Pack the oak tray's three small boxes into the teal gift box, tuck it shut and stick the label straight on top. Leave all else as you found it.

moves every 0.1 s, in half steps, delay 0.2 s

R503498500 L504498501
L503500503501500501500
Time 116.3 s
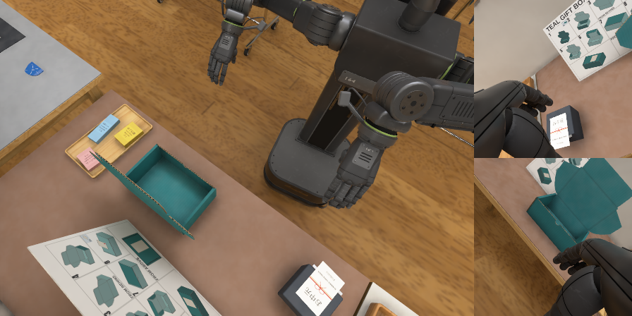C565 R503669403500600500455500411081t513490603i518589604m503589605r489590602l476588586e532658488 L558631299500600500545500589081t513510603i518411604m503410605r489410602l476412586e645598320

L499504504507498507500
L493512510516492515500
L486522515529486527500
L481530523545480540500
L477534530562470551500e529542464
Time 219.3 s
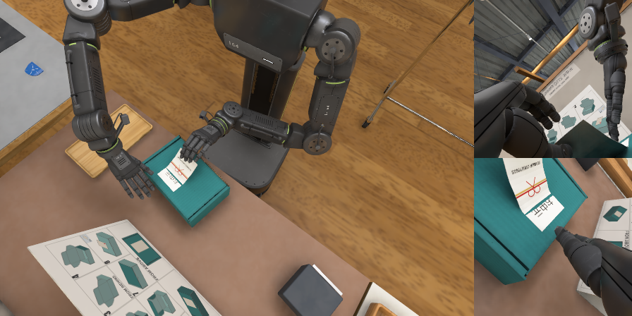C565 R433694327481598509569520430025t547587562i523621582m504629585r485622582l466603572e416622408 L474681334447540425524592532028t512482604i517440605m503441605r490440602l477438592e578696361

R549478550485500516500e487444539 L503498500501500499500
R563490565481500521500m500500499e489444541 L501500499509500492500
R567500569479500522500m500501499e489464538 L500504497516500482500
R555512553484500515500i500500501m500500499e489488529 L499506496524500475500
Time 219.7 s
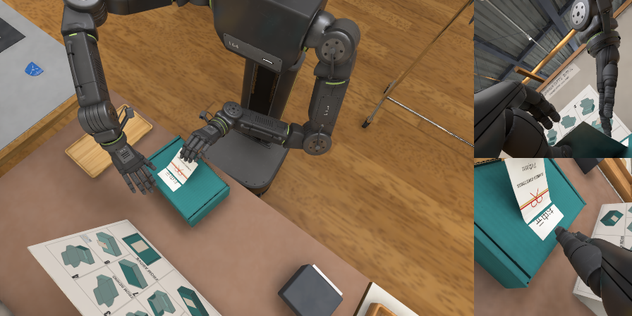C565 R437690332474597504567521429025t547587562i523620581m504629586r485622582l466603572e414614413 L474681334447541426524591533029t512482604i517440605m503441605r490440602l477438592e577696360

R537522534e492514512 L497508497527500470500t500500501
R519528515 L497506497528500468500e477502505
R511530506499498501500 L496506496528500468500e472508517
R507522505 L497506497529500470500e466512528
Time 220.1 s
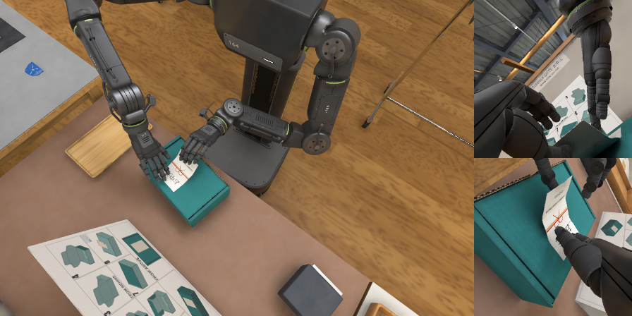C565 R444692339466594496565520427025t547587562i523621581m504629585r485622582l466603572e413614416 L474683334454556432536583544029t512482604i517440605m503441605r490440602l477438592e575696361

Rm500499501 L497508497529500470500e462512533
R503510503501500501500m502499502 L497508497529502470500e458508525
Ri502499501 L496508496528502468500e452506525
Ri503499501m503499502 L497508497527502470500t500501500e448504526
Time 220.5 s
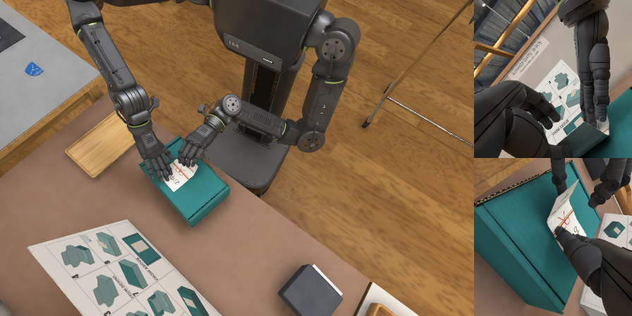C565 R445695340467594494566519427026t547587562i521622580m501630584r485622582l466603572e412616417 L474685333465573442548568556029t512482605i517440605m503441605r490440602l477438592e570698365

Rm504498503 L497508497526500473500e447502528
L501506501519500479500t501501500e456504530
Ri504499501 L506504503513500488500e472504532
Rm505497503 L510502507507500493500
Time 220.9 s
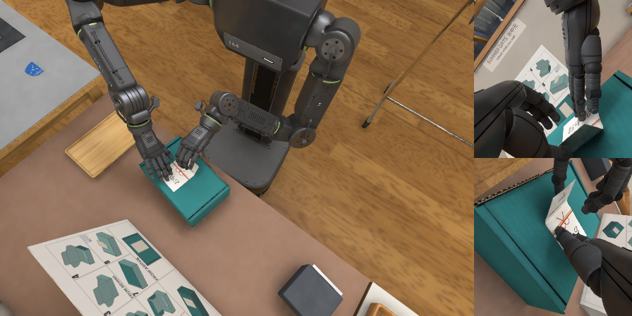C565 R445695340467594494566518427027t547587562i521622580m502630584r485622582l466603572e412616417 L473687333477586454558550564029t512483605i517440605m503441605r490440602l477438592e562698369

R503504500i504498501 L511500509
Ri503498502 L512498510e502504517
Ri502497503m504496504 L514498512e504504516
Ri502498502 Lt500498500e504504513
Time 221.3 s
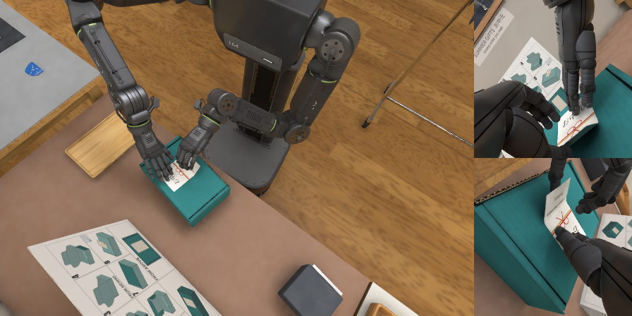C565 R445695339467594494566518427026t547587562i523622579m503630584r485622582l466603572e412616417 L474687334481589458560545566030t512483605i517440605m503441605r490440602l477438592e561699373

R501506501i502497503m505496504
L506498500
hold
Rm504497504 L503498500
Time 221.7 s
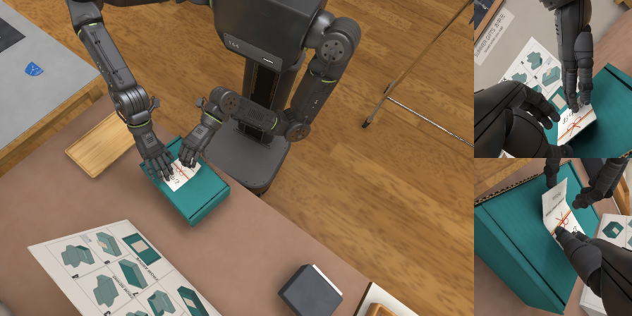C565 R445695339467594494566518427026t547587562i523621580m503630584r485622582l466603572e412616417 L475687335481589458560545566028t513481605i517440605m503441605r490440602l477438592e562700374

hold
Ri501497503m504496505 L503500500
L508500506
Rm504495506 L514500512e509504513
Ri501497504 L519500515e512506519
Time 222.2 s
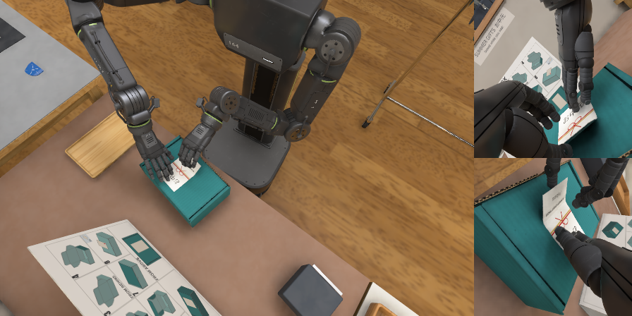C565 R445695339467594494566518427026t547587562i523621580m503630584r485622582l466603572e412616417 L476687335481589458560545566028t513481605i517440605m503441605r490440602l477438592e562700374

L519502515e513506520
Rm505495505 L515502510
hold
Ri500498503
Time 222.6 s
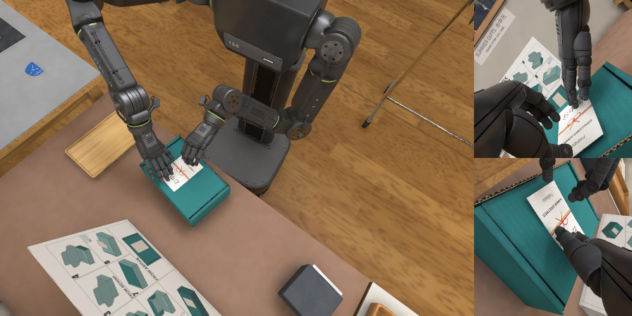C565 R445695339468594493566517427026t547587562i523621581m503630585r485622582l466603572e412616417 L478687338481589458560545566028t513481605i517440605m503441605r490440602l477438592e564701377

hold
hold
R500482500 L511500512488500511500
R497460497i501497504 L519502523479500522500
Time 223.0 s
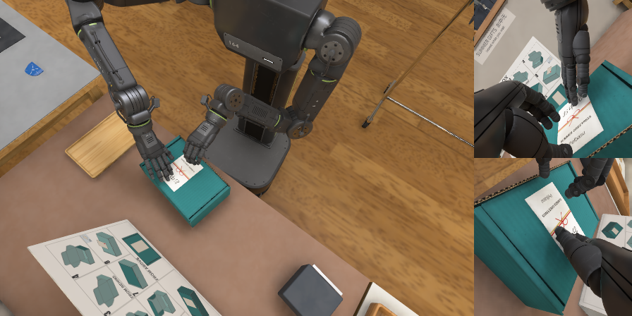C565 R445695339468594493566517427026t547587562i523621581m504629585r485622582l466603572e412616417 L479688338481589458560545566028t513481605i517440605m503441605r490440602l477438592e564701378

R490452490m504495505 L527508532470500533500
R485456481i500501498m500499501 L528514536468500536500
R480468475i499503496m496503497 L523530531466500537500
R477476469i499503496m496504496 L515542522468502536500
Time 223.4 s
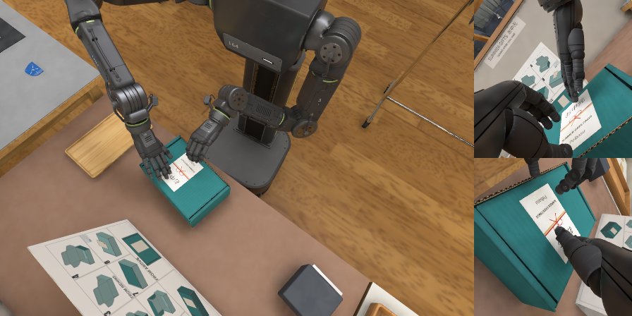C565 R444689338466594495566520427022t547587562i523618585m508625590r485622582l466603572e413613417 L481688341470579447552561560028t513481605i517440605m503441605r490440602l477438592e575702382

R473482468 L502544511472502529500
R476484468 L493534501481504521500
R481488477 L485520490490502512500
L478508479
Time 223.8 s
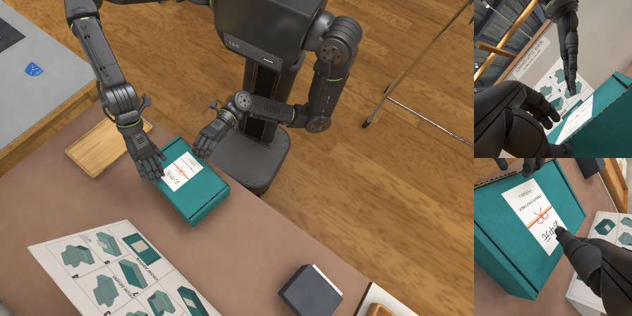C565 R440686334466594496566520427024t547587562i522618584m504628586r485622582l466603572e413613415 L482693343459565436542576550028t513481605i517440605m503441605r490440602l477438592e584701385

L476502474497500503500
L474502472
L474500472
L480496472
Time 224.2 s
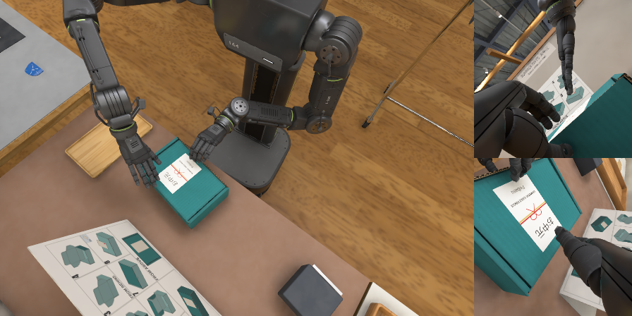C565 R438685331466594496566520427024t547587562i522618584m504628586r485622582l466603572e414613415 L479695340456561434539579547028t513481605i517440605m503441605r490440602l477438592e581702383

L501480480
L527464488t500500499
L554452482
L569448469
